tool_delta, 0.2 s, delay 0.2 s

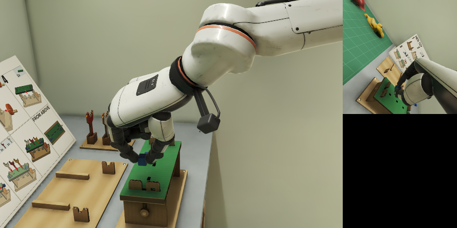R -54 359 607, 2 93 37, -99 -4 14, 0, tips 21 56 175, 22 88 177, 9 64 89, -15 61 79, -31 59 72. Base. Camera 534, 0 41 91, 100 1 0

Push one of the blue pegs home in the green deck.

R558482486501501499500t502513495i502486496m500500500r500501500l501499501
